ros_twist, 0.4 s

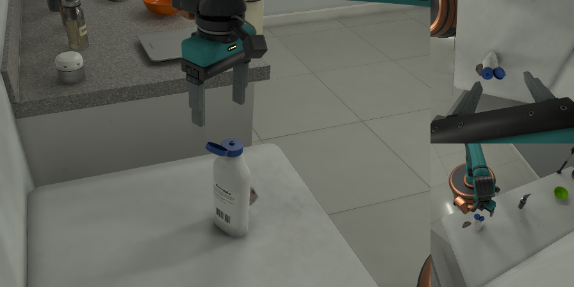R 790 -188 1066, 1 0 -100, 88 47 1, 80. Camera 986 424 1459, -24 -77 -59, -95 30 0

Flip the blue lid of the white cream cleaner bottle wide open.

twist: {linear: {x: -0.027, y: 0.008, z: 0.036}, angular: {x: 0.00, y: 0.00, z: 0.00}}
gripper: {position: 0.080}
